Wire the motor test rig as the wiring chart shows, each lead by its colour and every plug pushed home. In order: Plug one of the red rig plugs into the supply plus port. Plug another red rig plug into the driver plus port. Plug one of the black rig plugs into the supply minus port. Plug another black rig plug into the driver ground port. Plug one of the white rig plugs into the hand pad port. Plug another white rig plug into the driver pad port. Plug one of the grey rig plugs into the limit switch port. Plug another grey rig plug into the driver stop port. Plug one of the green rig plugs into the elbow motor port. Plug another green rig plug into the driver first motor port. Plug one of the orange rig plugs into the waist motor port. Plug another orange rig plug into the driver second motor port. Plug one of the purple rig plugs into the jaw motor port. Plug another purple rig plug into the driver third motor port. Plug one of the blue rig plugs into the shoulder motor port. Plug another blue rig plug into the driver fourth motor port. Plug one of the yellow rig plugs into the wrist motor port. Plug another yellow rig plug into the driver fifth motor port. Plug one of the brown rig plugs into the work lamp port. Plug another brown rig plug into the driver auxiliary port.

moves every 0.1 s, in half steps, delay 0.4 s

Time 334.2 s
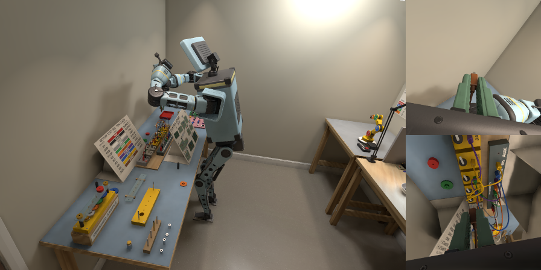C529 R427684679493582444600504493011e484636767 L417602697459525587585477547011e433620580

B502488469
hold
hold
hold
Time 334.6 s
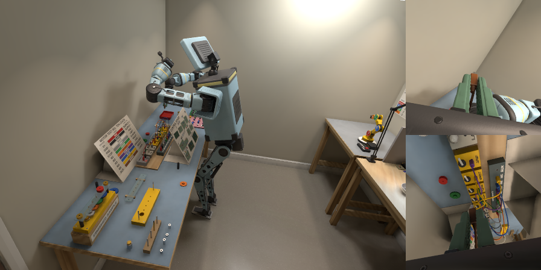C529 R433684701485582444598504480011e502637781 L426602720471525592591477535011e425620603

hold
hold
hold
hold
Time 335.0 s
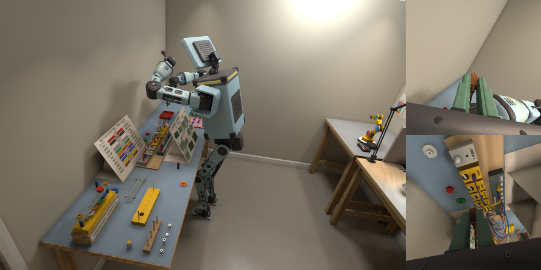C529 R435684706483582445597504476011e505637783 L428602726474525593592477532011e425620606

hold
R507504493500494500500 L499516487494498498500
R515508486501488498500 L499534470486496495500
R527514475501478498500 L498560447476492493500
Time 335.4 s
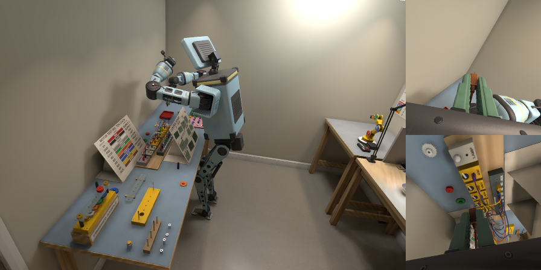C529 R435684706483582445597504476011e505637783 L428602726474525593592477532011e425620606

R537520465503470500500 L499580428465488490500
R543524460504466498500 L497594417459486488500
R543522460504464498500 L498596413458486487500
R546524459504464498500e478508479 L499600411458486487500
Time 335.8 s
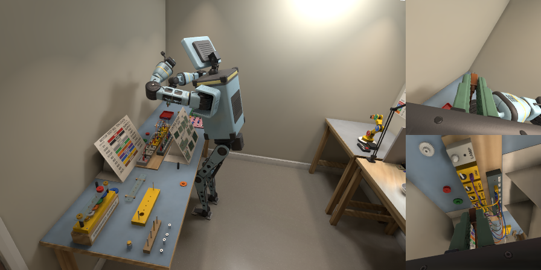C529 R437685704487582445598504482011e504638782 L428607721473532591591477535011e425620602

R545526461504464498500e478508479 L500600410458484487500
R540534464501468498500e479514478 L500602417462486488500
R534548470502472497500 L501604430468488490500
R521570481501482498500 L499610453476492493500
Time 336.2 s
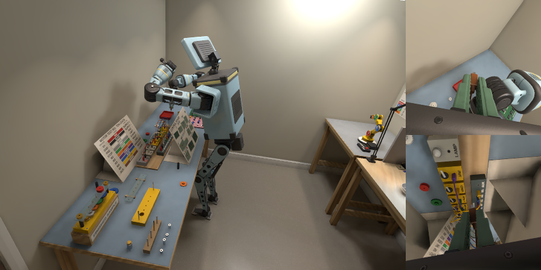C529 R446690696502584445600503508011e500641778 L428627703468558575585482550011e425620591

R509590487500490500500 L497612473485496497500
R502592484500496500500 L494602481
R493580475e486538468 L492582477
R483560461 L487558464
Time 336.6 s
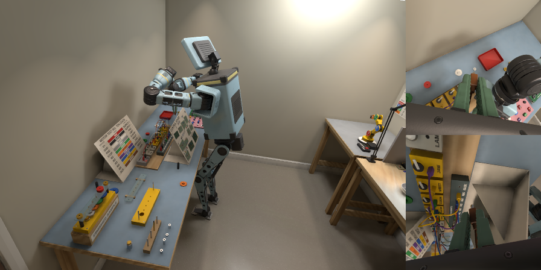C529 R454699688516584449595501531011e496646773 L428649687467577554578490562011e425625585

R477538449 L482538453
R476526444 L480524449
R478520445 L480518452
R483514458 L485514462
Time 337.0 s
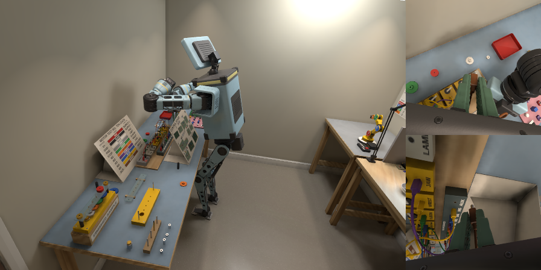C529 R454718684518584449594500533011e493655767 L427670682467580550578492563011e427634578

R490508473 L490510476
R494504488 L495504489
R498502496
hold
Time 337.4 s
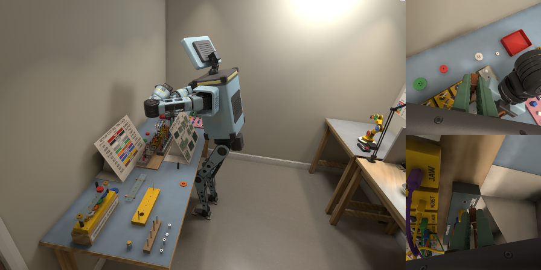C529 R449723672518584450594500533011e488659756 L422675671467580550578492563011e431636566

hold
hold
R499502502
R498506503503500500500
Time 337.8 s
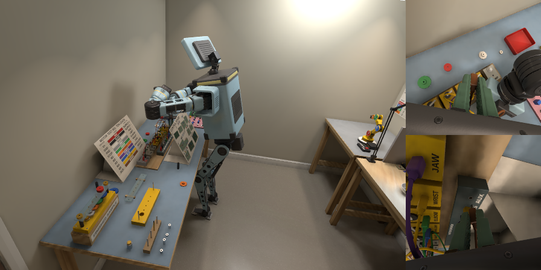C529 R448724670517585449594501533011e487660755 L422676669467580550578492563011e432637565

R499512504
R499514504
R498516503501500498500e498500496
R499514502
R500510500
R500510500
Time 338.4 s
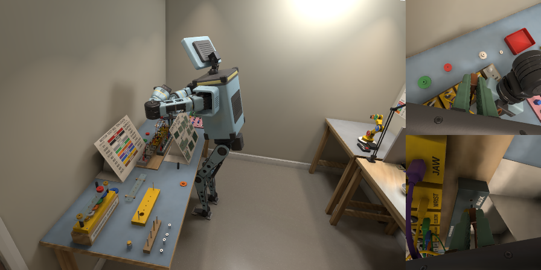C529 R448726671518585451594500533011e487660754 L422676669467580550578492563011e432637565

hold
hold
hold
R500508500
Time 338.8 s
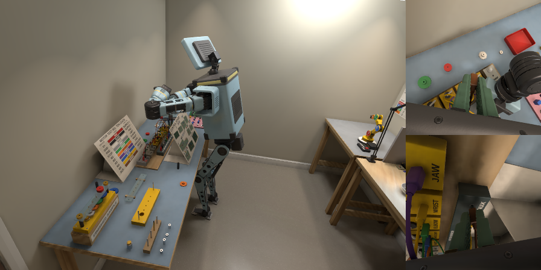C529 R448728671518585451594499533011e487660753 L422675669467580550578492563011e432637565

R500512500
R500516500
R500520500
R500524500
R500522500
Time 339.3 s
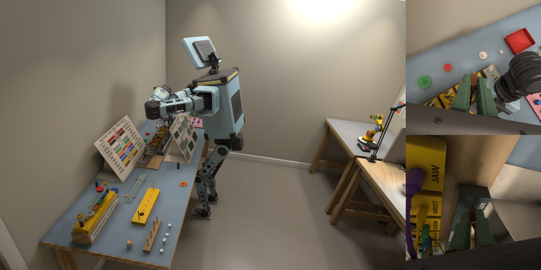C529 R448728671518585450594499533011e487661753 L422676669467580550578492563011e432637565

hold
hold
R500508500502500501500
R500500500500500500510
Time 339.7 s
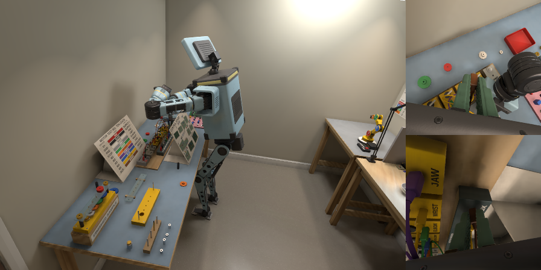C529 R448730671519585450594499533011e487662753 L422676669467580550578492563011e432637565

R500498500
hold
R502498501 L500500500
R502498501
R499492504
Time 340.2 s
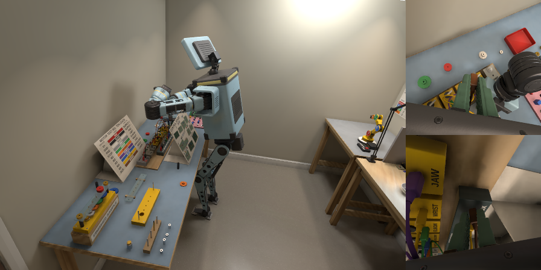C529 R447730671519584450594499533021e487662753 L422676669467580550578492563011e432637565

R496484509
R492470519
R489456529 L500502503498500499500
R487440540e503462531 L500504507498498496500
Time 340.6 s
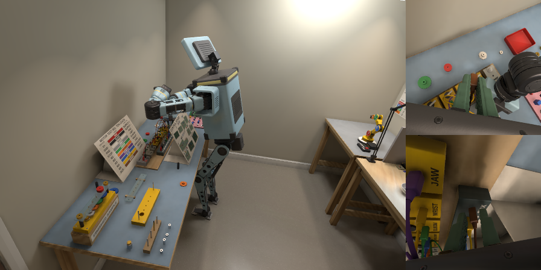C529 R448729671519585450594499533021e487661754 L422676669467580550578492563011e432637565

R485430548500500500500e506456536 L499508512496496495500
R487426557e513456541 L499514519493496493500
R496430565500502500500e521460547 L499520529489494488500
R514446571500506497500e536470557 L498528545485490482500
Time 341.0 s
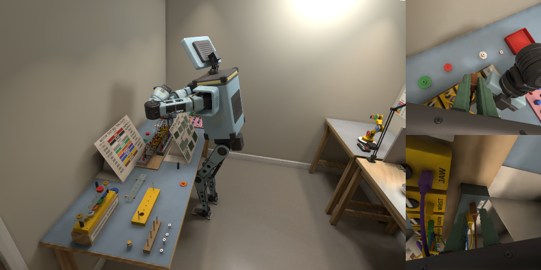C529 R446721676518585450594499533021e488656759 L421676670468581550577492563011e431637566

R535460576497510493500e550480565 L498536558479486478500
R555480578495514489500e567490572 L499544570474484474500
R567490582495516489500e580494574 L498548582472480470500
R574496579496516488500e589496568 L499550585471480468500
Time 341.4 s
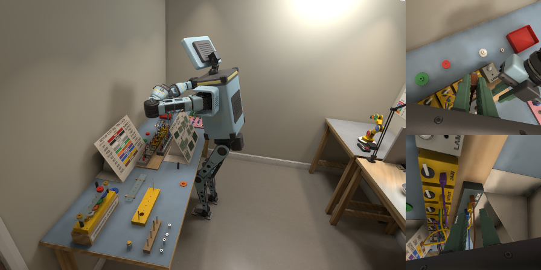C529 R444706689517585450595500532021e493648769 L421679675472586543574490567011e427637577

R573498576496516488500e591496559 L501550582471480468500
R561498563495514489500e577494544 L502552567472480470500
R547500548496510492500 L502558553474480472500
R529498532499506494500 L501564537475482473500
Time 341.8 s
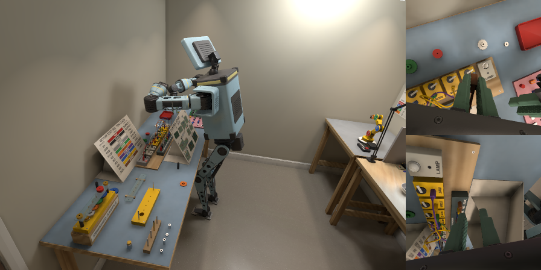C529 R456702706517582446597494522021e509646784 L421689690487597523562490577011e425639605

R515500518 L503572524477484474500
R505502506500502497500 L506576512482488480500
L510574502489490488500
L521562495495494494500
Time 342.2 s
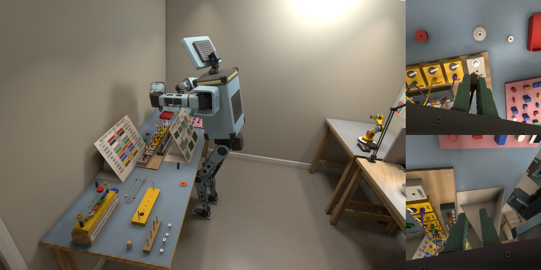C529 R469701719517580442599488512021e523645792 L421701704508600502549494587011e431644630

L530552492e502524494
L537536489
L541524487
L535514488
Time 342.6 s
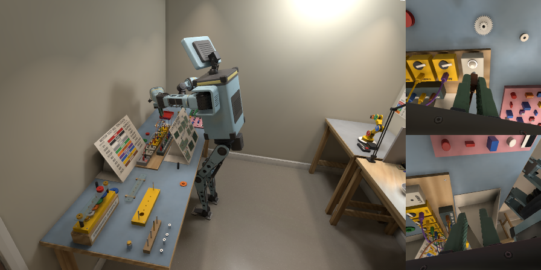C529 R470701720517579441598487511021e524645792 L424717706523597491541499591011e438652639

R500500500 L526510491498500499500
L512504496
hold
hold
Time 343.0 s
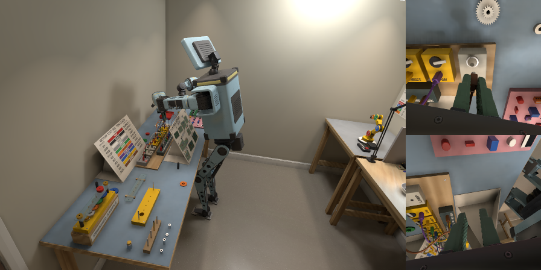C529 R470701720517579441598487511021e524645792 L432724704523597491541499591011e436655635

L500504500
L500508500
L500514500500500497500
L500516500
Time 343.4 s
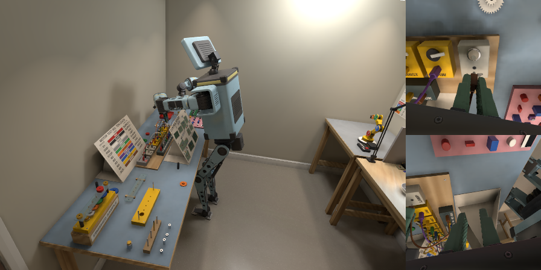C529 R470701720518579441598487511021e524645792 L434724703523597490540499591011e436656634

L500518500
L500518500
L502520501
L502524501
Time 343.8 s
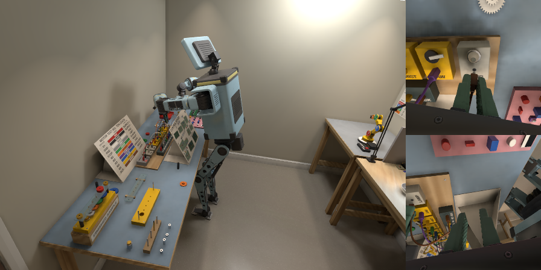C529 R470701720518579441598487511021e524645792 L434727703525596490540499591011e437657635

L502524501
R499500502 L502524501
hold
hold
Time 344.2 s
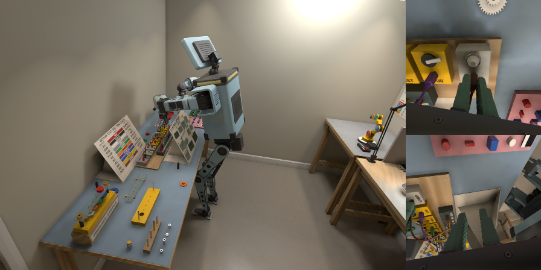C529 R470701720517579441598487511021e524645792 L434729703524596490540499591011e438658636

hold
L502510501
L500502500500500500510
L502500501
hold
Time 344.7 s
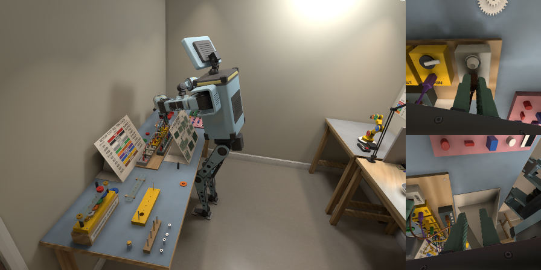C529 R470701720518579441598486511021e524645792 L434730703525596490541499591011e439659637

hold
L498498499
L497490500
L493478503
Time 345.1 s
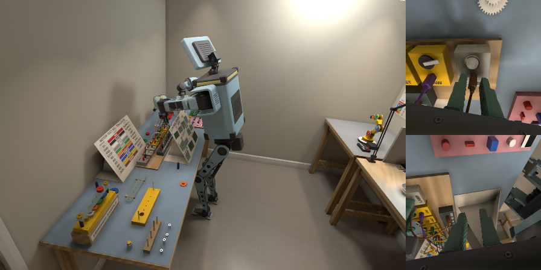C529 R470701720517579441598487511021e524645793 L435730704525596489541500591021e439659637

L489462505
L487448505
L484432506e487460501
L483422507e486454502
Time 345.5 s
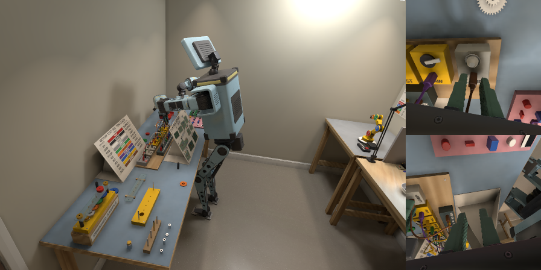C529 R470701720517579441598487511021e524645792 L434728704525596490541499591021e438658636

L481414509e489452505
L483414507e494454508
L485430507
R500502500500500500540 L492454504500500500540
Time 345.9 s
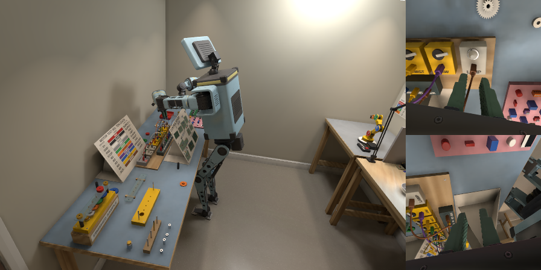C529 R470701720518579441598487511021e524645792 L430714705524596490541499591021e435650637

R495502497502506494540 L495478494498496499540
R487498494505514486540 L494490481497492498540
R479496488508526474540 L493496468494484498540
R473494483513536465540 L494496457492480497540
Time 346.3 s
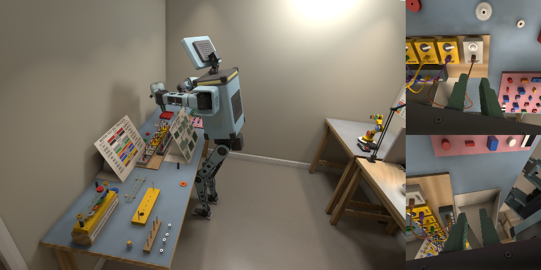C529 R470701720518579441598487511026e524645792 L427699707524596490541499591022e435642638

R466492479516542457540 L492492445491476496540
R463492476518546454500e440482470 L491492440488472496530
R461492475519550452500e440480467 L491492437488470496500
R461490475519550449500e444484465 L491492433486468495500e481496440
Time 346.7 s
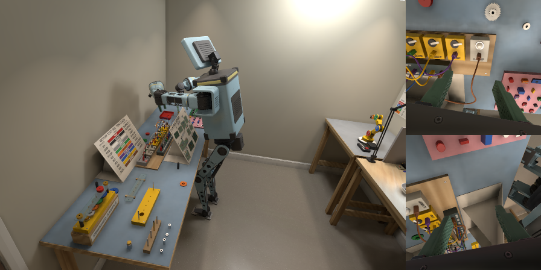C529 R466701718521579443595469492084e518644790 L426697700527596489531503595080e432642632

R463490476519550449500 L490494427485466494500e484496435
R461490475519550452500 L488496420485462494500e486500429
R461492475519550452500 L487500410483458493500e490504417
R461492475517550451500 L486502402483454493500e493504412
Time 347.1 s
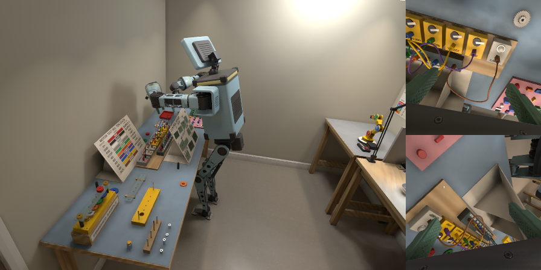C529 R458699712530577444569442456109e505641783 L424695687532594487509511599110e427642620

R460490474517550451500 L485504399481452492500e499504408
R460490474519550452500 L485504399480452493500e502502411
R460492474519550452500 L485504399480452493500e508502413
R460488474518550454500 L484502398480452493500e514498414
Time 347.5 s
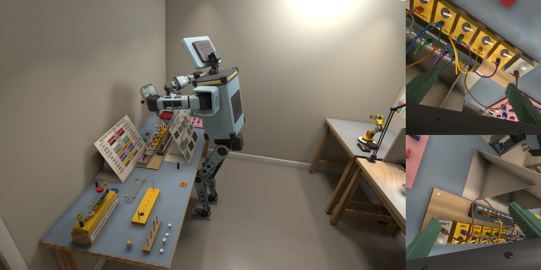C529 R449697707536573442523433430109e495638774 L421695668540591487479523595110e425643602

R460490474516550453500 L484504398481452492500e517496417
R460492474517550451500e473518459 L485506399481452492500
R458492473517550451500e477528459 L485504399480452493500
R458490473517550451500e480524459 L484502401480452493500
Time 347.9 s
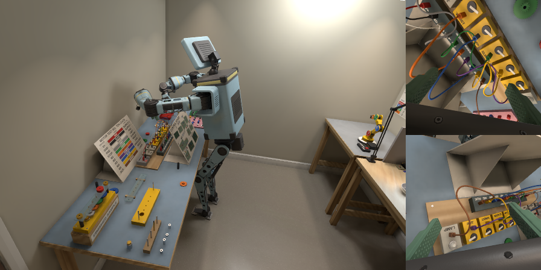C529 R440694702539567437472444422109e487637764 L418696646549587490449537577110e427643583

R458490473519550452500e482522456 L483504400480452493500
R458492473519550452500e482516456 L483504402481454492500
R461492475517546455500e486514458 L484502408483456493500
R466494479513540460500 L488506420483462493500
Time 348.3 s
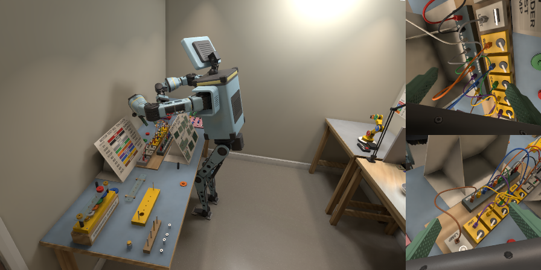C529 R431692696539561431428473436109e482641755 L415697624555583497428550548110e432642566

R474494484511530471500 L490502441488472496500
R483498490508520481500 L493502461491482499500
R491500496504510491500 L497500480496490499500
R497500500
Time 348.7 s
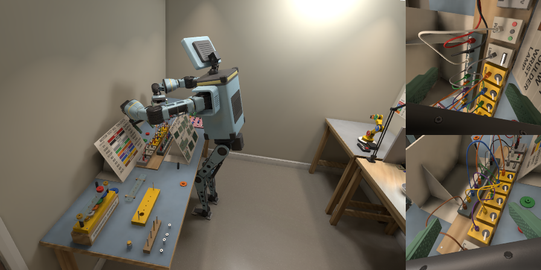C529 R423690691535558426408507462109e478644746 L411697604559580506420558515110e438640554

hold
hold
hold
hold
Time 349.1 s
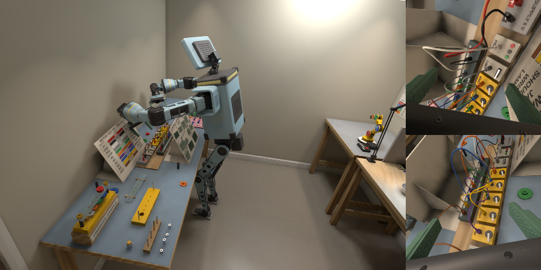C529 R420690689533557425406517472109e477644743 L410698599560580508420559506110e440640551

hold
hold
hold
hold
